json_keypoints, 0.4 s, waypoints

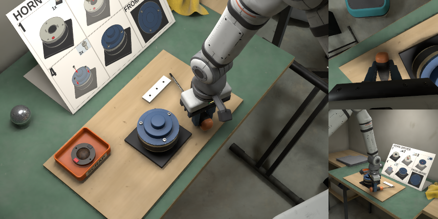R 492 135 31, 2 0 -100, -2 100 0, 29. Camera 0 494 1014, 48 -24 -84, -45 -89 1
{"arm": {"points": [489.4, 135.0, 151.4, 492.3, 110.7, 31.5, 491.4, 159.4, 31.4]}}

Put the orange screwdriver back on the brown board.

{"arm": {"points": [491.6, 135.1, 151.5, 492.7, 100.2, 31.5, 491.5, 169.9, 31.5]}}
